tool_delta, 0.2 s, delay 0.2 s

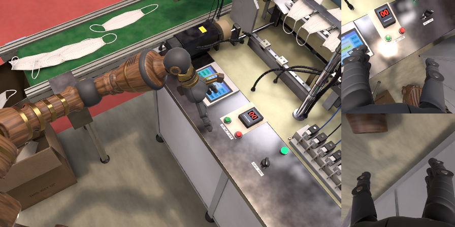R -612 1569 -173, 8 99 -10, 97 -10 -23, 126, tips 0 -75 145, 23 74 147, 0 74 147, -23 74 147. L 118 893 566, 45 89 -11, -6 -9 -99, 126, tips 0 75 145, 23 -74 147, 0 -74 147, -23 -74 147. Camera 1871, -1 85 52, 100 1 0

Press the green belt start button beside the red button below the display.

done
